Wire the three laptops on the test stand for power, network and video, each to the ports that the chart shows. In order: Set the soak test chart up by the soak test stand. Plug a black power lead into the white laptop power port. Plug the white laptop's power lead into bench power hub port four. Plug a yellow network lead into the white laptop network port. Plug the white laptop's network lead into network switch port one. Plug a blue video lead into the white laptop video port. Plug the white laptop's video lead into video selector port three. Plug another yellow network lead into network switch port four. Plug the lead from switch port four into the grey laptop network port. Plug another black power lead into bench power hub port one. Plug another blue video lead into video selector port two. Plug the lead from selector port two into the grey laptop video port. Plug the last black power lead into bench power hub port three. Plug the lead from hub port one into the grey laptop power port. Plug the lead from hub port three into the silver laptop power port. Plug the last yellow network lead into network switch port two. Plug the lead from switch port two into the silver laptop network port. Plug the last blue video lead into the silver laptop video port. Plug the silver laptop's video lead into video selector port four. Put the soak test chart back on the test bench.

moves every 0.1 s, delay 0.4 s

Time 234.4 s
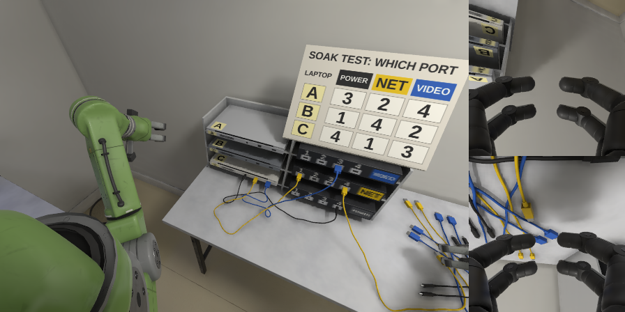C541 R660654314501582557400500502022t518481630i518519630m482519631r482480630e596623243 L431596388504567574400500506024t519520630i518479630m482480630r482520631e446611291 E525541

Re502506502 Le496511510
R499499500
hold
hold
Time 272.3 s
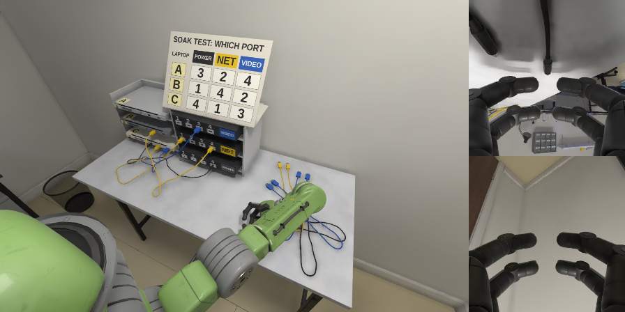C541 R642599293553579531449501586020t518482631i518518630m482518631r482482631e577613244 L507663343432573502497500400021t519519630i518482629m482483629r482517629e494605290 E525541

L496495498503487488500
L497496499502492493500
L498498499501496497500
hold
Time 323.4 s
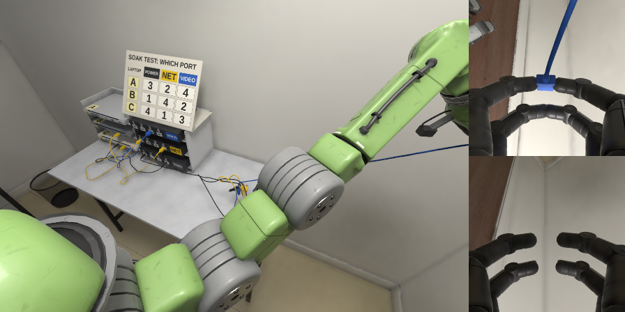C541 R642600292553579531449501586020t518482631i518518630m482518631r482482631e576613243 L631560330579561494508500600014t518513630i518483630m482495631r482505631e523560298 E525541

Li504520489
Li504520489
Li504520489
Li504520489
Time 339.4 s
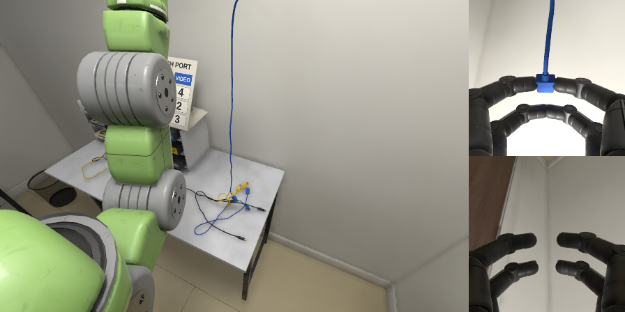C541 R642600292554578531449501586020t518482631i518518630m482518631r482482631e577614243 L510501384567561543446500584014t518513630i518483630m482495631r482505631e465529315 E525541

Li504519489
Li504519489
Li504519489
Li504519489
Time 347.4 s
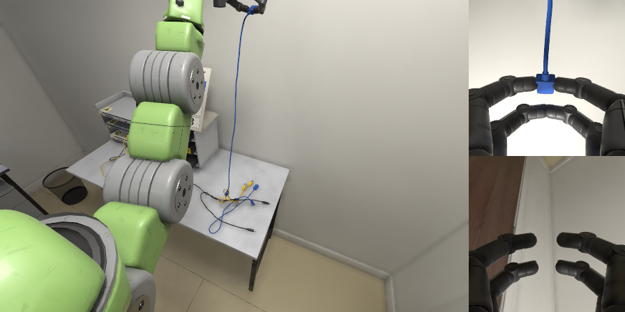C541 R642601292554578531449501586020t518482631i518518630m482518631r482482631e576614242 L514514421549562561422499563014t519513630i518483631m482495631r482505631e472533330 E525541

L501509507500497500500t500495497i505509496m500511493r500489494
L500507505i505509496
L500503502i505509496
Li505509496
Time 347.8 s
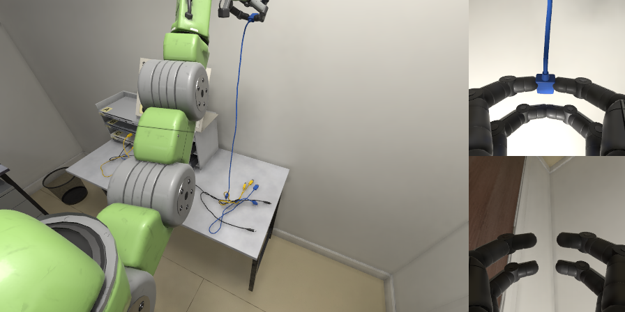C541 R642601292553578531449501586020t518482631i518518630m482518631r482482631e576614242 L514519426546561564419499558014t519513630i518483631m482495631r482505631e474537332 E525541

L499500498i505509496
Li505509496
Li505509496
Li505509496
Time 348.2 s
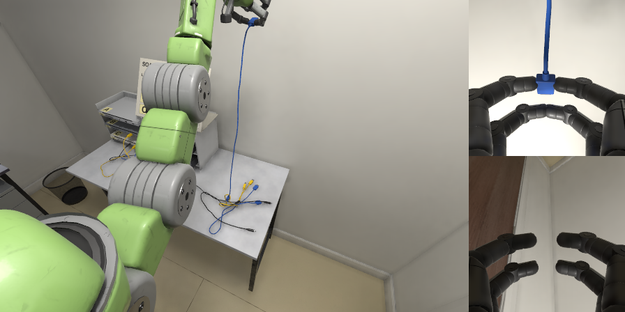C541 R642601292553578531449501586020t518482631i518518630m482518631r482482631e576614242 L515522429545561565418499557015t519514630i518483631m482495632r482505631e474538333 E525541

Li505509496
Li505509496
Li505509496
Li505509496
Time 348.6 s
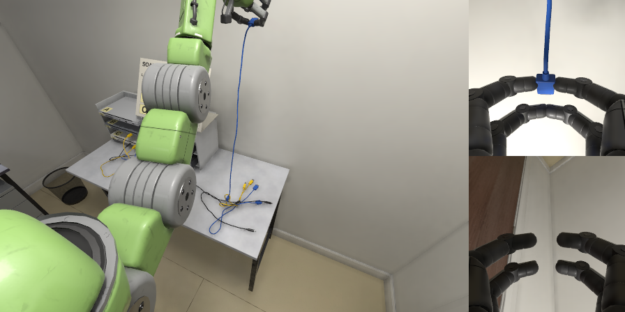C541 R642601292553578531449501586020t518482631i518518630m482518631r482482631e576614242 L515522429545561565418499557015t519514630i518483631m482495632r482505631e475538333 E525541

Li505509496
Li505509496
Li505509496
L500500499i506509496
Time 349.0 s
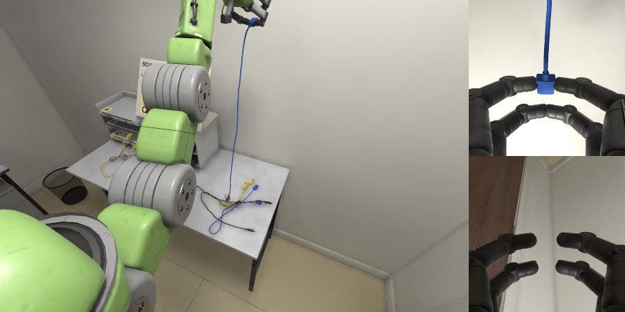C541 R642601292553578531449501586020t518482631i518518630m482518631r482482631e576614242 L515522429545561565418499557015t519514630i518483631m482495632r482505631e475538333 E525541

L500502500500499500500i506509496
L502505503i506509496
L504508506i506509496
L504509509500499500500i506509496
L504511510500498500500i506509496
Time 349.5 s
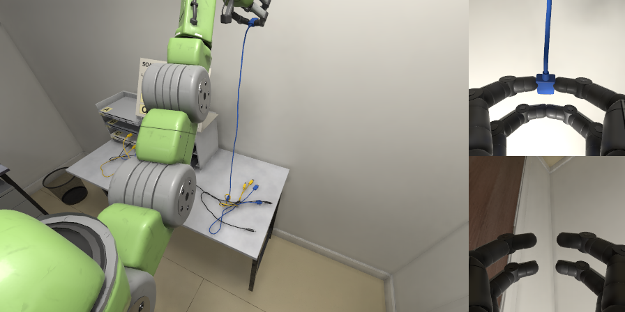C541 R642601292553578531449501586020t518482631i518518630m482518631r482482631e576614242 L515522429545561565418499557015t519514630i518483631m482495632r482505631e475538333 E525541

L504511510i506509496
L504511509501499500500i506509496
L503509507i506509496
L502506504501499500500i506509496
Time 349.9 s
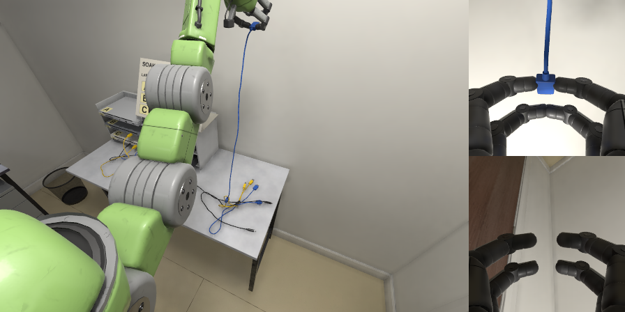C541 R642601292553578531449501586020t518482631i518518630m482518631r482482631e576614242 L516525432544561566417499556015t519514630i518483631m482495632r482505631e476539334 E525541

L501503502i506509496
Li506509496
Li506509496
Li506509495r500489493
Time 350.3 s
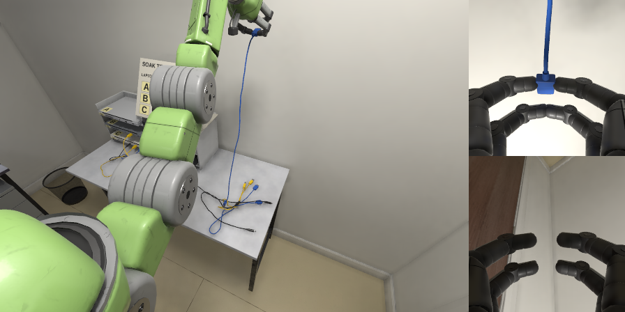C541 R642601292553578531449501586020t518482631i518518630m482518631r482482631e576614242 L518530437543561566416499554015t519514630i518483631m482495632r482505631e477540335 E525541

Li506509495
Li506509495
Li506509496
L499499497i506509496
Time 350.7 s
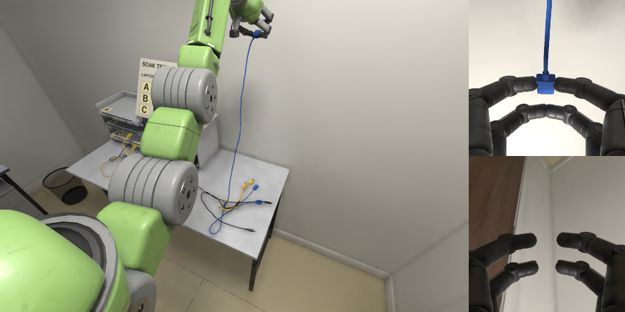C541 R642601292553578531449501586020t518482631i518518630m482518631r482482631e576614242 L519531438542561567416499554015t519514630i518483631m482495632r482505631e477540335 E525541

Li506509496
Li506509496
Li506509496
Li506509496
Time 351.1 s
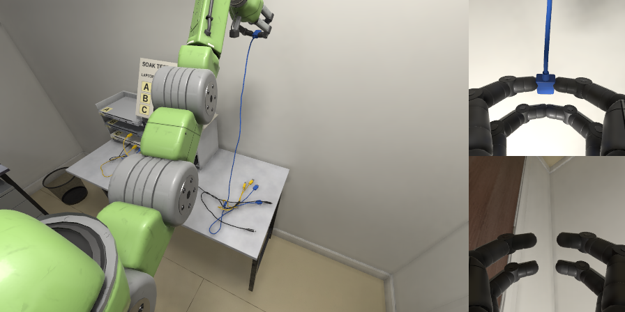C541 R642601292553578531449501586020t518482631i518518630m482518631r482482631e576614242 L519531438542561567416499554015t519514630i518483630m482495632r482505631e477540335 E525541

Li506509496
Li506509496
Li506509496
Li506509496
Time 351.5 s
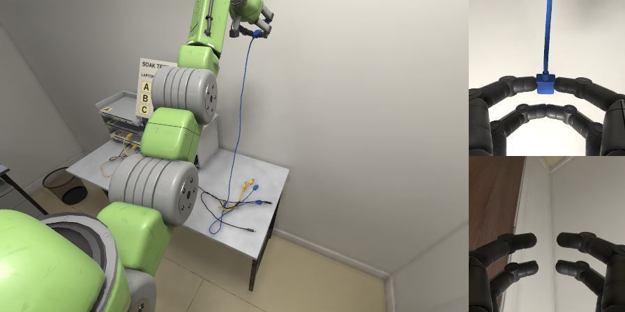C541 R642601292553578531449501586020t518482631i518518630m482518631r482482631e576614242 L519531438542561567416499554015t519514630i518483630m482495632r482505631e477541335 E525541

Li506509496
Li506509496
L500500497i506509496
Li506509496 B500501500
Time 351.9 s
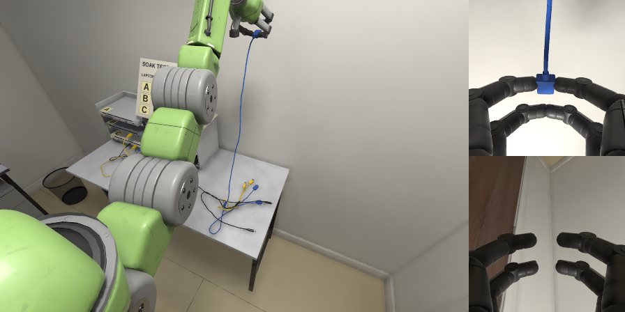C541 R642601292553578531449501586020t518482631i518518630m482518631r482482631e576614242 L519531438542561567416499554015t519514630i518483630m482495632r482505631e477540335 E525541

L501500496i506509496 B500502500
L502499496i506509496 B500503500
L502500496i506509496 B500504500
L503499495i506509496 B501506500
L504500495i506509496 B501507500
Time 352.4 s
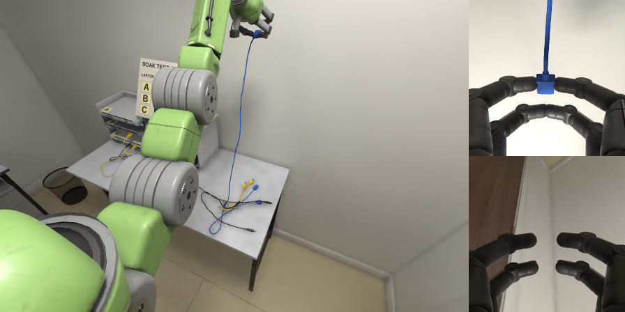C541 R642601292553578531449501586020t518482631i518518630m482518631r482482631e576614242 L519531438542561567416499554015t519514630i518483630m482495632r482505631e477541335 E525541

L505499495i506509496 B501507500
L505500495i506509496 B501507500
L506499493i506509496 B501508501
L508499492i506509496 B501509501
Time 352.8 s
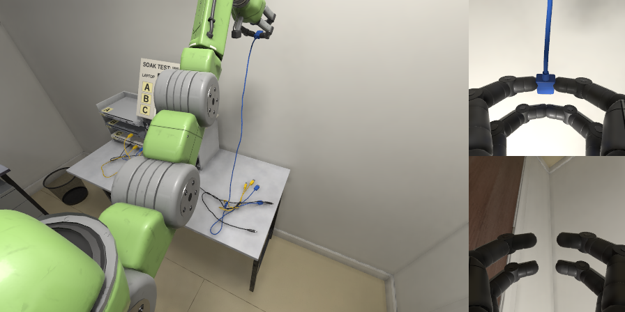C541 R642601292553579531449501586020t518482631i518518630m482518631r482482631e576614242 L520531437542561567416499554015t519514630i518483630m482495632r482505631e478542335 E525541

L508499492i506509496 B501510500
L508500492i506509496 B501511500
L509500492i506509496 B501512500
L510500492i506509496 B502513500
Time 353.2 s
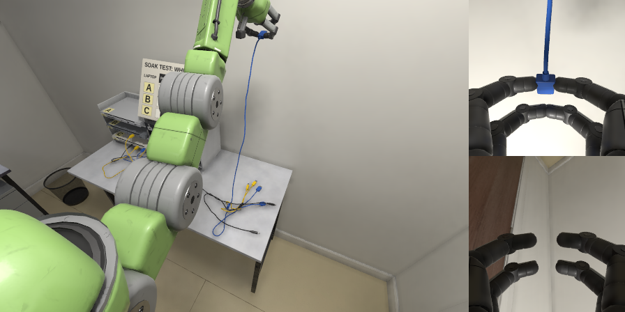C541 R642601292553578531449501586020t518482631i518518630m482518631r482482631e576614242 L523531436542561567416499554015t519514630i518483630m482495632r482505631e480543335 E525541

L510499491i506509496 B502513500
L511500491i506509496 B502514500
L512500491i506509496 B502514500
L512499490i506509496 B502515500
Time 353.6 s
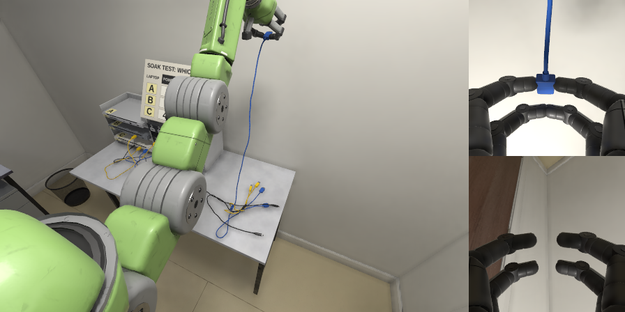C541 R642601292553579531449501586020t518482631i518518630m482518631r482482631e575614243 L527531433542561567416499554015t519514630i518483630m482495632r482505631e482544334 E525541

L512499490i506509496 B502515501
L513499489i506509496 B502516501
L513499489i506509496 B502516500
L513499490i506509496 B502517500
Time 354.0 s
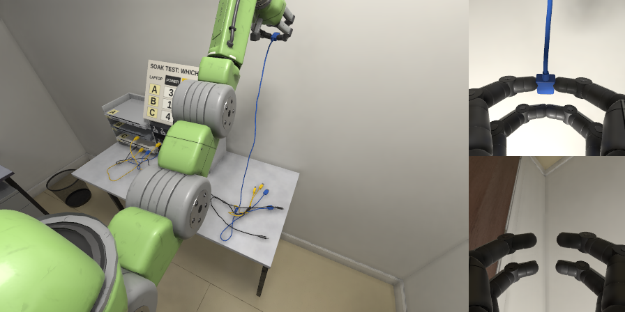C541 R642601292553579531449501586020t518482631i518518630m482518631r482482631e576614242 L533531429542561567416499554015t519514630i518483630m482495632r482505631e486546333 E525541

L514500490i506509496 B502517500
L513500489i506509496 B502517500
L514500489i506509496 B502517500
L514499489i506509496 B502518501
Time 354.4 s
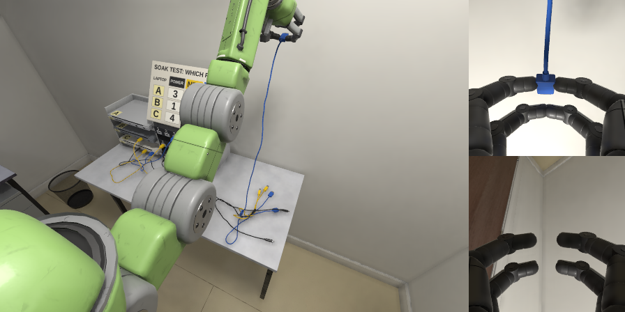C541 R642601292553578531449501586020t518482631i518518630m482518631r482482631e576614242 L539531426542561567416499554015t519514630i518483630m482495632r482505631e490547331 E525541

L514499488i506509496 B502518501
L513499489i506509496 B502517500
L513500489i506509496 B503517500
L515500489i506509496 B503517500
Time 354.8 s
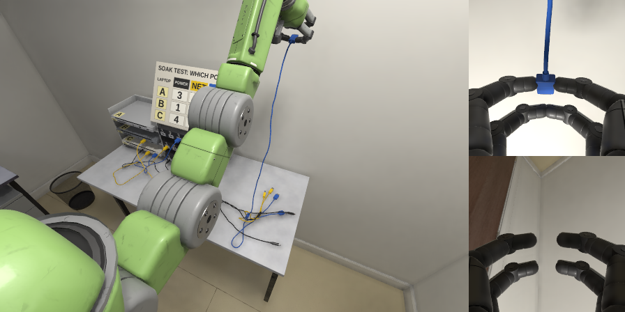C541 R642601292553579531449501586020t518482631i518518630m482518631r482482631e576614242 L545531422542561567416499554015t519514630i518483630m482495632r482505631e494548329 E525541

L515500489i506509496 B502517500
L514499490i506509496 B502517500
L513498489i506509496 B502517501
L512498489500501500500i506509496 B502517501
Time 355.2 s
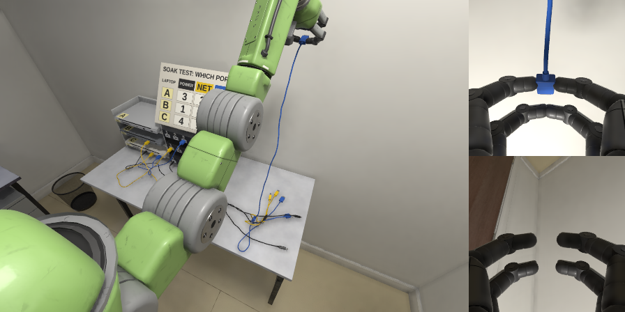C541 R642601292554578531449501586020t518482631i518518630m482518631r482482631e575614243 L551531418542561567416499554015t519514630i518483630m482495632r482505631e497548327 E525541

L512500490i506509496 B502516500
L512500490i506509496 B502516500
L512500490i506509496 B502515500
L512499490i506509496 B502515500
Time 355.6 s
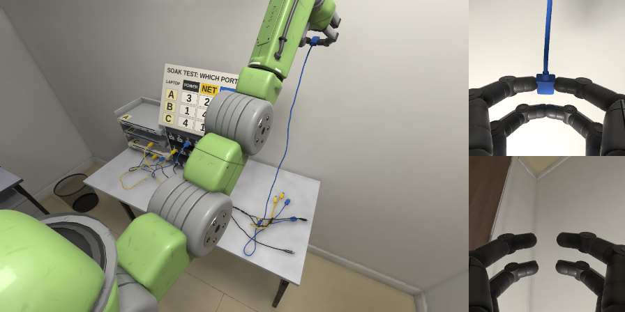C541 R642601292553579531449501586020t518482631i518518630m482518631r482482631e576614242 L558531414542561567416499554015t519514630i518483630m482495632r482505631e501548324 E525541

L512499490i506509496 B502514500
L511499491i506509496 B502514501
L509499491i506509496 B502513501
L508499492i506509496 B501512500
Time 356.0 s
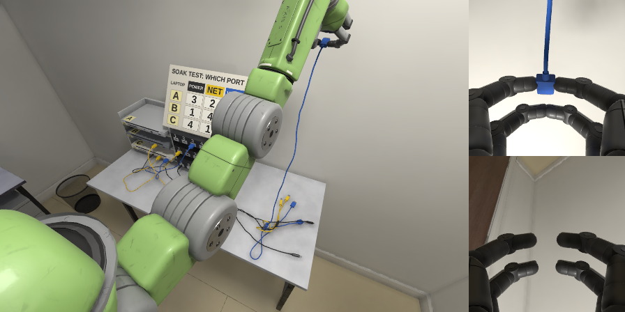C541 R642601292553578531449501586020t518482631i518518630m482518631r482482631e576614242 L564531410542561567416499554015t519514630i518483630m482495632r482505631e505548322 E525541

L508499493i506509496 B501512500
L509499492i506509496 B501511500
L507499492i506509496 B502510500
L506500494i506509496 B501509500
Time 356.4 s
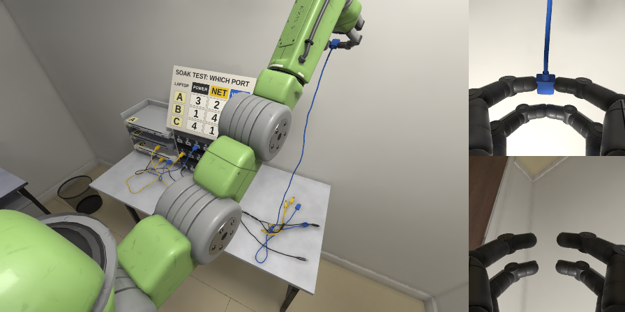C541 R642601292553579531449501586020t518482631i518518630m482518631r482482631e575614243 L569531407542561567416499554015t519514630i518483630m482495632r482505631e507547320 E525541

L507500495i506509496 B501509500
L505500495i506509496 B501508500
L503499494i506509496 B501507500
L503499495i506509496 B501506500
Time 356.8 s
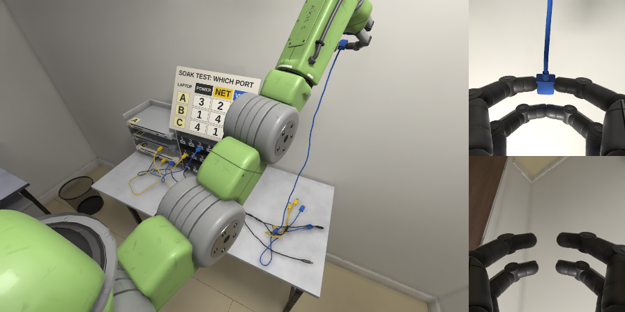C541 R642601292554578531449501586020t518482631i518518630m482518631r482482631e576614242 L574531404543561567416499554015t519514630i518483630m482495632r482505631e510546318 E525541

L503499496i506509496 B501505500
L502498496i506509496 B500504500
L501499497i506509496
L500499497i506509496 B500502500
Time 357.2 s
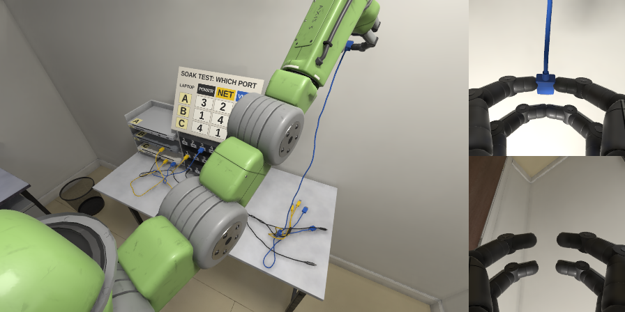C541 R642601292553579531449501586020t518482631i518518630m482518631r482482631e576614242 L577531402542561567416499554015t519514630i518483630m482495632r482505631e511546317 E525541

Li506509496
Li506509496
Li506509496
Li506509496
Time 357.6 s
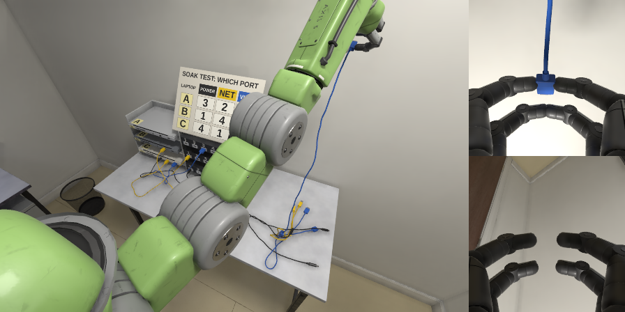C541 R642601292553579531449501586020t518482631i518518630m482518631r482482631e576614242 L578531401542561567416499554015t519514630i518483630m482495632r482505631e512545316 E525541

Li506509496
Li506509496
Li506509496
Li506509496
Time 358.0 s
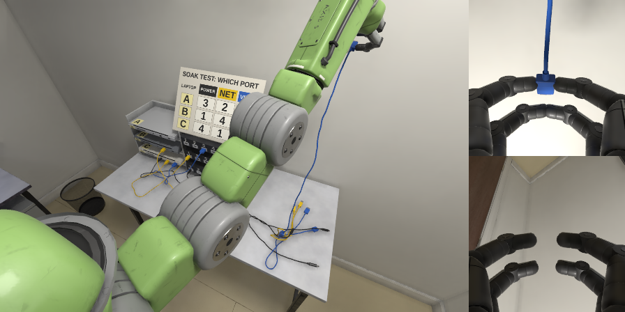C541 R642601292553579531449501586020t518482631i518518630m482518631r482482631e576614242 L578531401542561567416499554015t519514630i518483630m482495632r482505631e512545316 E525541

Li506509496
Li506509496
Li506509496
R495502501t500505500i500495500m500495500r500505500 Li506509496
R489507503e493506498 Li506509496
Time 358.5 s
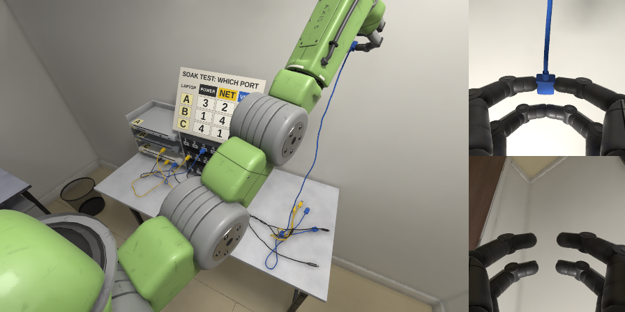C541 R642601292553579531449501586020t518482631i518518630m482518631r482482631e576614242 L578531401542561567416499554015t519514630i518483630m482495632r482505631e512545316 E525541

R480515508500499500500t500504500i500495500m500495500r500505500e484511496 Li506509496
R471524513501498499500t500503500i500495500m500494499r500505500 Li506509496
R464532517501498499500t500503500i500495500m500495500r500505500 Li506509496
R459535519500498500500t500503500i500495500m500495500r500505500 Li506509496
R458536520500497500500t500504500i500495500m500495500r500505500 Li506509496
R458539520t500504500i500495500m500496500r500505500 Li506509496
